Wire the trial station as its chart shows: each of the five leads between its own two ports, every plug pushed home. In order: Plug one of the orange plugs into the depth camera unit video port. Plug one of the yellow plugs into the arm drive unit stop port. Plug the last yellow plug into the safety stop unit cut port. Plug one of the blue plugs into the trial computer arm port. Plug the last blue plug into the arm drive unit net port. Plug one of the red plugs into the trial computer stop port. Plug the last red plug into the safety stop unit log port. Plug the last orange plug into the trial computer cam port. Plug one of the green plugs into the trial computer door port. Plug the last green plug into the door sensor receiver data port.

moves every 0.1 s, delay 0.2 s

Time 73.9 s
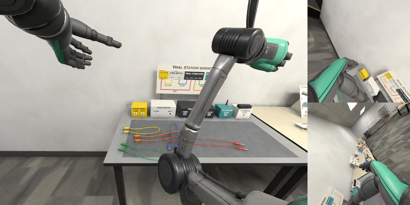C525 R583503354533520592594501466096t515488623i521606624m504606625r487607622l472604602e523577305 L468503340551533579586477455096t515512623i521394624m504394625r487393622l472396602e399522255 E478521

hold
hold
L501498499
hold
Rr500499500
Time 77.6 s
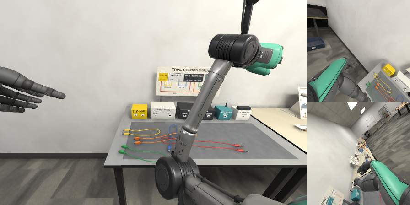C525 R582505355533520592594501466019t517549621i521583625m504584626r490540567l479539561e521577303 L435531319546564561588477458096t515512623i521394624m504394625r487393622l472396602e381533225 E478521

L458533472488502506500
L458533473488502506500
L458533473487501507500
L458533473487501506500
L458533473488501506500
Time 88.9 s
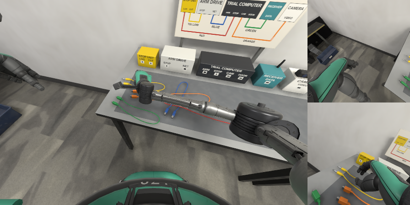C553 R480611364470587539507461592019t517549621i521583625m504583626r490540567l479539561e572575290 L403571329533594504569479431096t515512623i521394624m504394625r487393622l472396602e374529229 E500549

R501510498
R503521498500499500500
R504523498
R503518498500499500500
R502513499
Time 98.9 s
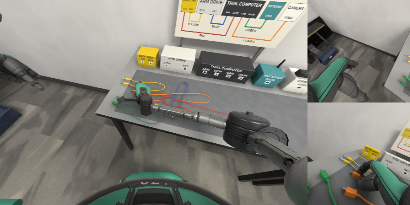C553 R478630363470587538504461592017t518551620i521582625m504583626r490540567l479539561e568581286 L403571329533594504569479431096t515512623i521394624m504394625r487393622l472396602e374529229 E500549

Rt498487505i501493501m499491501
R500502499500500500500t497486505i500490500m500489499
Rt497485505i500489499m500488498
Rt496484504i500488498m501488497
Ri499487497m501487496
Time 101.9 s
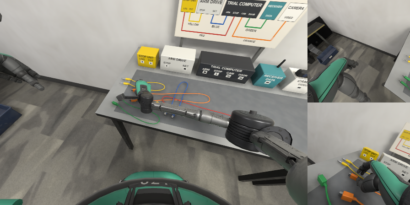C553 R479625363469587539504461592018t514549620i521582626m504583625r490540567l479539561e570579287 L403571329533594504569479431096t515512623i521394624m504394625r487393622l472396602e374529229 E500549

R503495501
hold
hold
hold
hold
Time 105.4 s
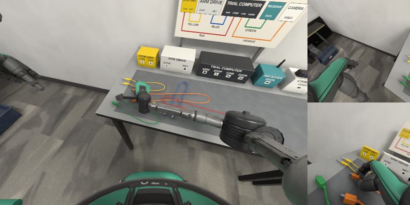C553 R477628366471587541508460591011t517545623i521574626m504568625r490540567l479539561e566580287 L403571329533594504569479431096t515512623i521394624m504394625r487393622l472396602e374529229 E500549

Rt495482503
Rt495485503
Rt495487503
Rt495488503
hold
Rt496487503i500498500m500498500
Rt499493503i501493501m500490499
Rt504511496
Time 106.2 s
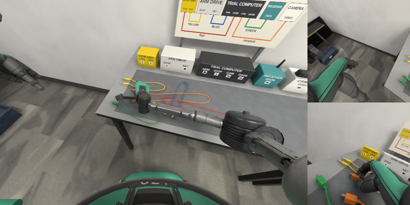C553 R477629365471587540508460591012t516545622i521574626m504568625r490540567l479539561e566581287 L403571329533594504569479431096t515512623i521394624m504394625r487393622l472396602e374529229 E500549

Rt505516493i501492500m501490498
Ri501490499m501489497
Rt502513494
Rt500512494
Rt498513494
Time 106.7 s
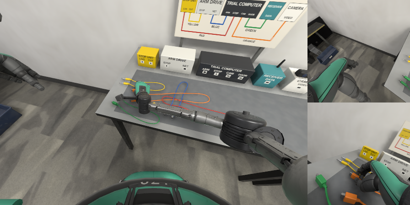C553 R477629365471587540508460591005t520547621i523571627m504563626r490540567l479539561e566581287 L403571329533594504569479431096t515512623i521394624m504394625r487393622l472396602e374529229 E500549

Rt497513493
Rt496514493
hold
hold
R500499499
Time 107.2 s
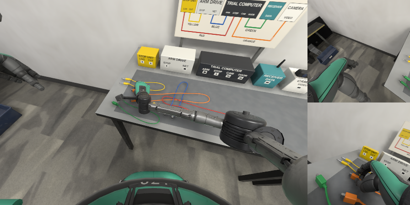C553 R477629365471587541508460591005t518547622i523570628m504563626r490540567l479539561e566581287 L403571329533594504569479431096t515512623i521394624m504394625r487393622l472396602e374529229 E500549

R500492499
R499484501t501514493
R499478501
R500479499
R500482500
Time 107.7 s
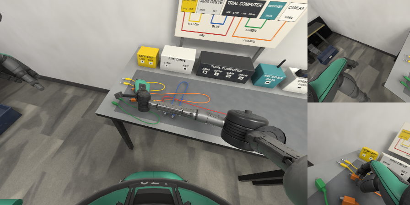C553 R477624365471587540508461592005t517547622i523569627m504563627r490540567l479539561e567580287 L403571329533594504569479431096t515512623i521394624m504394625r487393622l472396602e374529229 E500549

R500488500e502494504
R500493500m501490497
hold
hold
hold
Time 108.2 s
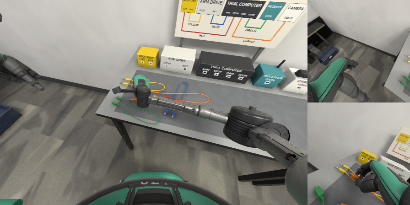C553 R477618365471587540508461592005t518546622i523569627m504563627r490540567l479539561e568577289 L403572329533594504569479431096t515512623i521394624m504394625r487393622l472396602e374529229 E500549

hold
hold
R510496500495506501500
R521491499490512502500
R531487498486517504500
R537486497483520505500e511495502
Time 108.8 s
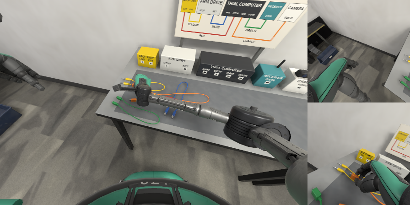C553 R480616365472589537514465593005t518546622i524569627m504562627r490540567l479539561e569577289 L403572329533594504569479431096t515512623i521394624m504394625r487393622l472396602e374529229 E500549

R540486497481521506500
R541485498481522508500
R543488498482522510500
R544491497483522511500
R546495497484522512500e519500493
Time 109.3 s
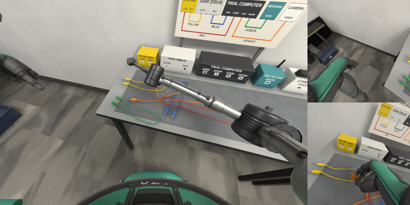C553 R501609363471594518550499586005t518546622i524569627m504562627r490540567l479539561e575576289 L403572329533594504569479431096t515512623i521394624m504394625r487393622l472396602e374529229 E500549

R546497497486522513500e521500491
R547500496487522514500
R548501496488522515500
R548501495489522516500
R548501495491521517500
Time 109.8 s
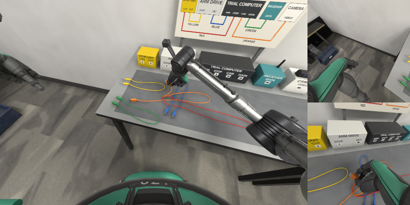C553 R524607361453588509576535556005t518546622i524569627m504562627r490540567l479539561e585577283 L403572329533594504569479431096t515512623i521394624m504394625r487393622l472396602e374529229 E500549

R547501495492521518500
R547501495494522519500e524503475
R546502494496522519500
R547502494497521518500
R548503494498520518500
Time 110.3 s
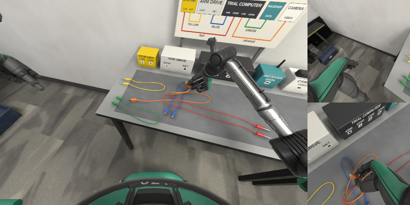C553 R549607359432570521573566517005t518546622i524569627m504562627r490540567l479539561e597580271 L403572329533594504569479431096t515512623i521394624m504394625r487393622l472396602e374529229 E500549

R549504494499520518500
R548505493501518515500
R546505494502515512500
R540505495502511510500
R533504496502509508500
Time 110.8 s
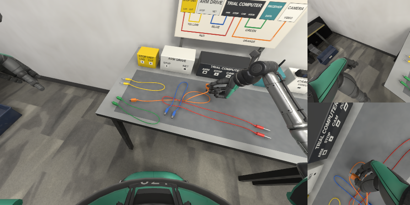C553 R575609356425547547550586493005t518546622i524569627m504562627r490540567l479539561e606582254 L403572329533594504569479431096t515512623i521394624m504394625r487393622l472396602e374529229 E500549

R522503497501506506500
R512502499500504503500
R505501499500502501500
hold
hold
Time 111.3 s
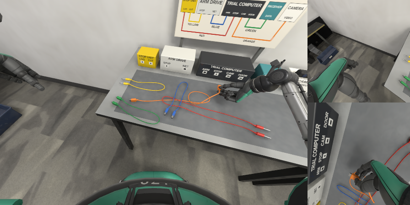C553 R588610355427537557538592490005t518546622i524569627m504562627r490540567l479539561e608583246 L403572329533594504569479431096t515512623i521394624m504394625r487393622l472396602e374529229 E500549

hold
hold
B500496500
B499491500
B498485500
B497479500
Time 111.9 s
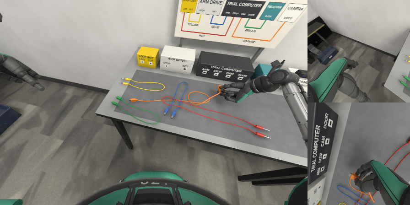C553 R589610355427537558539592490005t518546622i524569627m504562627r490540567l479539561e609583246 L403572329533594504569479431096t515512623i521394624m504394625r487393622l472396602e374529229 E500549

B496472500
R502500500 B495467500
B494462501
B494458501
B493454500
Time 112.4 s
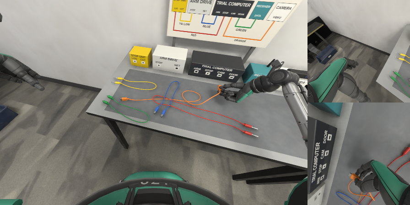C553 R589610355427537558538592490005t518546622i524569627m504562627r490540567l479539561e607583246 L403572329533594504569479431096t515512623i521394624m504394625r487393622l472396602e372529229 E500549

B492450500
B492446500
B492444501
B492443501
B491443500
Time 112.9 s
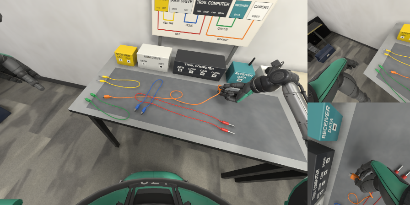C553 R589610355427537558538592490005t518546622i524569627m504562627r490540567l479539561e606583247 L403572329533594504569479431096t515512623i521394624m504394625r487393622l472396602e371529230 E500549

B491443500
B492443501
B492444501
B492446500
B492449500
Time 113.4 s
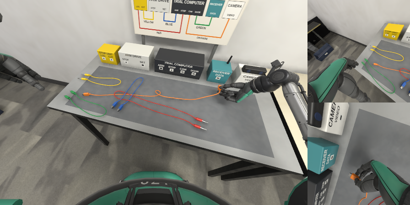C553 R589610355427537558538592490005t518546622i524569627m504562627r490540567l479539561e605583247 L403572329533594504569479431096t515512623i521394624m504394625r487393622l472396602e371529230 E500549

B493453500
B493457500
B494461500
B495466501
B496472501
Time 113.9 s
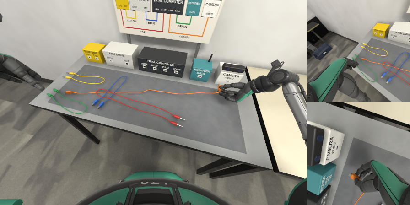C553 R588610355427537557538592490005t518546622i524569627m504562627r490540567l479539561e606583246 L402572329532595504569479431096t515512623i521394624m504394625r487393622l472396602e372529229 E500549

B497478500
B498484500
B499490500
hold
hold
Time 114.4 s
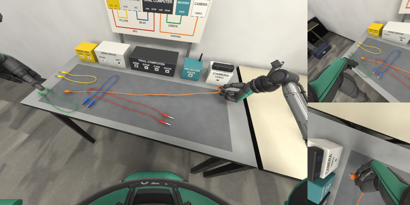C553 R588610355427537558538592490005t518546622i524569627m504562627r490540567l479539561e607583246 L402571329532595504569479431096t515512623i521394624m504394625r487393622l472396602e373529229 E500549

hold
hold
hold
hold
hold
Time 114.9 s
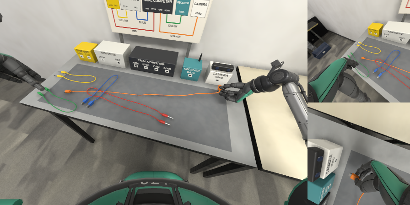C553 R589610355427537558538592490005t518546622i524569627m504562627r490540567l479539561e609583246 L403572329533594504569479431096t515512623i521394624m504394625r487393622l472396602e374529229 E500549

R500501501
R502507507
R505513514
R505515515500501500500
R505513512
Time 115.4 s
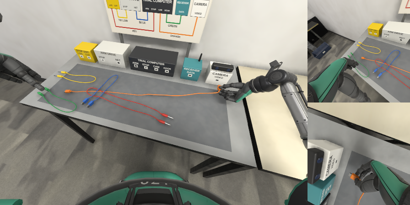C553 R589612357427537557538592490005t518546622i524569627m504562627r490540567l479539561e608583247 L403572329533594504569479431096t515512623i521394624m504394625r487393622l472396602e374529229 E500549

R503510509500501500500
R502506507
R501503503
hold
hold
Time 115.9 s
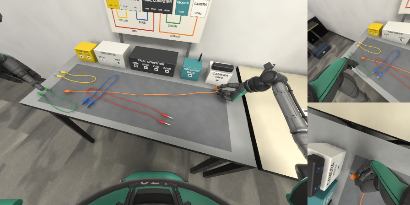C553 R591618363427537558538592489005t518546622i524569627m504562627r490540567l479539561e605584253 L403572329533594504569479431096t515512623i521394624m504394625r487393622l472396602e374529229 E500549

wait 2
R505501509500497500500
R509503518501493500500
R510504521501491500500
R509504520501492500500
R507502515501496500500
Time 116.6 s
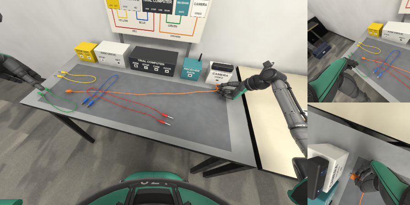C553 R593618367425536555539592492005t518546622i524569627m504562627r490540567l479539561e604582258 L403572329533594504569479431096t515512623i521394624m504394625r487393622l472396602e374529229 E500549

R504500510
R502500506
R501499505
R501499504
R501500503
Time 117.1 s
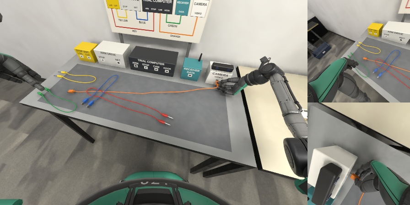C553 R596619374421536549539592496005t518546622i524569627m504562627r490540567l479539561e602579268 L403572329533594504569479431096t515512623i521394624m504394625r487393622l472396602e374529229 E500549

R501500502
hold
hold
hold
R500499498
R499499494
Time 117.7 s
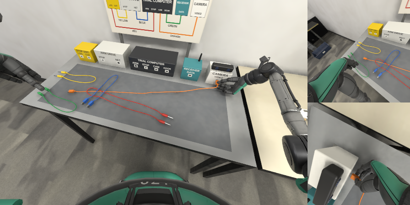C553 R596620375421536549539592496005t517546622i523569627m504563628r490540567l479539561e601578269 L403572329533594504569479431096t515512623i521394624m504394625r487393622l472396602e374529229 E500549

R498500492
R497500491
R498500494
R499500497
R500499499
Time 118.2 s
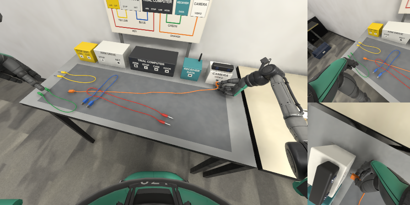C553 R595620371421536550539592496005t518546622i523569627m504563628r490540567l479539561e603580265 L403572329533594504569479431096t515512623i521394624m504394625r487393622l472396602e374529229 E500549

hold
hold
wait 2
R501500503
R502500505
R502500506
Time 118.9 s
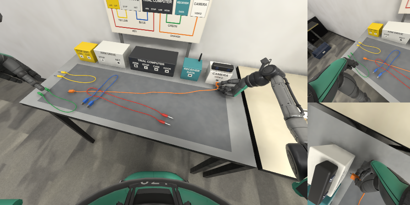C553 R595619371421536550539592496005t518546622i523569627m504563628r490540567l479539561e603580264 L403572329533594504569479431096t515512623i521394624m504394625r487393622l472396602e374529229 E500549

R502501505
R501500505
R501500504
R501499503
R501500503
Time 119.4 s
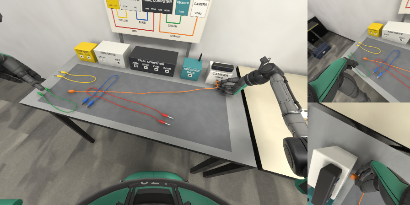C553 R596620374421536550539592496005t518546622i523569627m504563628r490540567l479539561e602579268 L403572329533594504569479431096t515512623i521394624m504394625r487393622l472396602e374529229 E500549

R501500502
hold
hold
hold
hold
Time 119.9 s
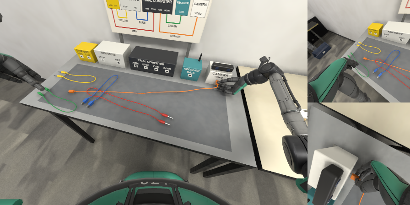C553 R596620375421536550539592496005t517546622i523569627m504563628r490540567l479539561e601578269 L403572329533594504569479431096t515512623i521394624m504394625r487393622l472396602e374529229 E500549

hold
R501499503
R502499505
R502498506
R502498508
R502498509
R502497510t504514493
R502497511
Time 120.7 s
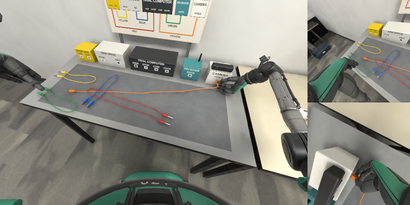C553 R597620376421536549539592495005t516546622i523569627m504563628r490540567l479539561e601577271 L403572329533594504569479431096t515512623i521394624m504394625r487393622l472396602e374529229 E500549

R501498510t506514494
R502498509
Rt508514493
Rt508514493
Rt509514493
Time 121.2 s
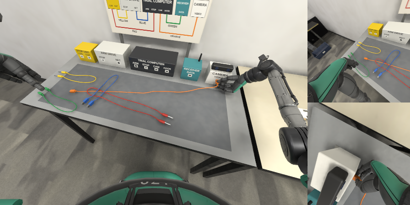C553 R597620378421537549539592495005t515546622i523568627m503563628r490540567l479539561e600576275 L403571329533594504569479431096t515512623i521394624m504394625r487393622l472396602e374529230 E500549

R502498507
R501499502
R500500498
R500500497
R500500497t500514493
R500499497t498515493
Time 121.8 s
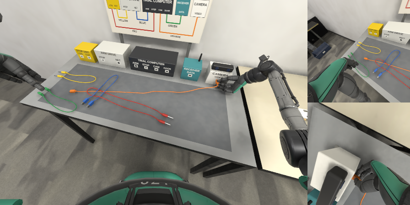C553 R597620377421536549539592495004t520546622i524568627m504562628r490540567l479539561e601577272 L403572329533594504569479431096t515512623i521394624m504394625r487393622l472396602e374529229 E500549

Rt496515493
Rt494515492m500490496
Rt493515492
Rt487506497i501508500m500506500
Rt486508497i501512501m501509500
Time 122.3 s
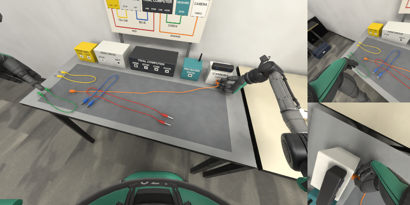C553 R597619376421536550539592496004t519546621i524569627m504562628r490540567l479539561e601577270 L403572329533594504569479431096t515512623i521394624m504394625r487393622l472396602e374529229 E500549

Rt489509496i501513500m502507498
Rt500508498i501510500m502507499
Rt512503500i500502499m500511500
Rt518498501i500497500m499510501
R500500501t519494501m499506501
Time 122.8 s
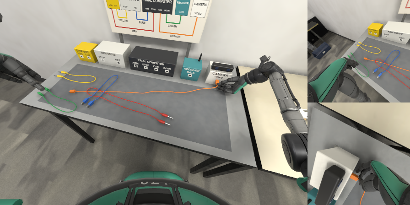C553 R597619376421536550539592496008t506554618i525583628m506572627r490540567l479539561e601578270 L403572329533594504569479431096t515512623i521394624m504394625r487393622l472396602e374529229 E500549

Rt520491501
R500499504501500500500t521491500i500499500
Rt521492500m499500501
Rt520495501
Rt519500500m498502501
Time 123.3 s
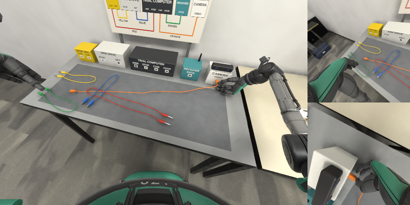C553 R597620375421536549539592495017t517548620i525580628m505580628r490540567l479539561e601578270 L403571329533594504569479431096t515512623i521394624m504394625r487393622l472396602e374529230 E500549

Rt516506499m499503501
Rt514510498m499504500
R501498508t505495502i499488497m503486496r500500499l500500499
R503495504t496470504i499488498
R506491499t496465503
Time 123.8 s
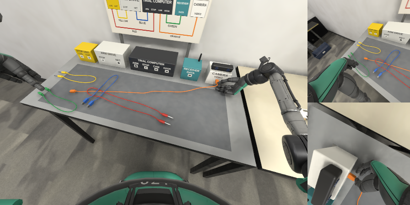C553 R597620375421536549539592496017t518549621i525580628m503582629r490540567l479539561e601578270 L403571329533594504569479431096t515512623i521394624m504394625r487393622l472396602e374529230 E500549

R507486488t495476501m500497499
R504481479500498499500t499497500
R491478476499491495500t501506500
R475480478498484491500t501507500
R461487487499478487500
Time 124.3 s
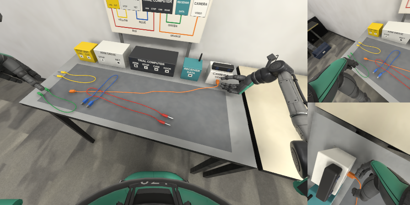C553 R599614370421537549540592496034t514519624i524568626m506567625r490540566l479539560e605578264 L403572329533594504569479431096t515512623i521394624m504394625r487393622l472396602e374529229 E500549

R452494495499474485500
R446497499500473484500e493494519
R444497498501473483500
R443497497503473483500
R440497497504473484500
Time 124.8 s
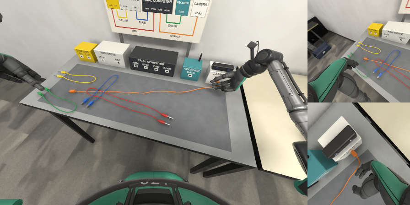C553 R578609362419557516559579515027t515526624i524568626m506568625r490540566l479539560e605576266 L403572329533594504569479431096t515512623i521394624m504394625r487393622l472396602e374529229 E500549

R438497498505474484500
R437497498506474485500
R436498496507474485500
R436498495509475485500
R436498495510475486500
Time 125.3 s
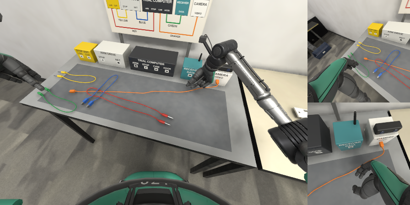C553 R546608360441579486564557552027t515526624i524568626m506568625r490540566l479539560e595575278 L403572329532594504569479431096t515512623i521394624m504394625r487393622l472396602e374529229 E500549

R436499495511475487500e470495519
R435499494512476489500e470495517
R436499494512477490500e468496514
R440500493512479491500e467497511
R444501494511482493500e468497509
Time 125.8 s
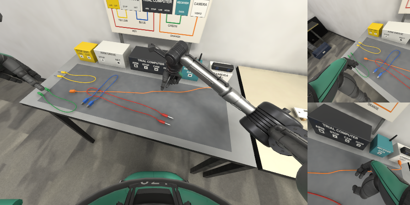C553 R512608357472594482542529586027t515526624i524568626m506568625r490540566l479539560e579574289 L403572329532594504569479431096t515512623i521394624m504394625r487393622l472396602e374529229 E500549

R447502494509486496500e468497507
R450502495508488497500e468497505
R457502496507490498500e471496503
R465503496506493498500
R476501497504496499500
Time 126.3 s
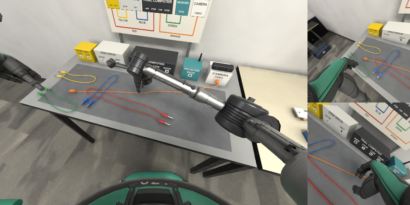C553 R482609354489599494515507599027t515526624i524568626m506568625r490540566l479539560e560572294 L403572329533594504569479431096t515512623i521394624m504394625r487393622l472396602e374529229 E500549

R486500498502497500500
hold
R500500500
hold
R500500500
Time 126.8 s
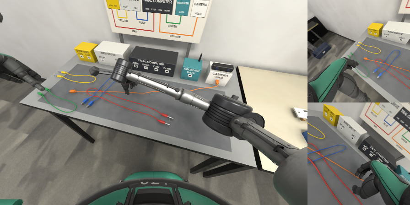C553 R471610353491600499506501600027t515526624i524568626m506568625r490540566l479539560e552571294 L403572329533594504569479431096t515512623i521394624m504394625r487393622l472396602e374529229 E500549

hold
B501504500
B503510499
B506517497
B508524496
B511531496
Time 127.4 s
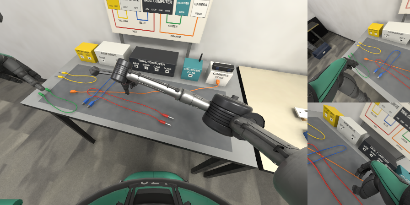C553 R470609354491600499506501600027t515526624i524568626m506568625r490540566l479539560e551571295 L402571329532595504569479431096t515512623i521394624m504394625r487393622l472396602e373529229 E500549

B513538495
B515544494
B516549493
B518553493
B520558492
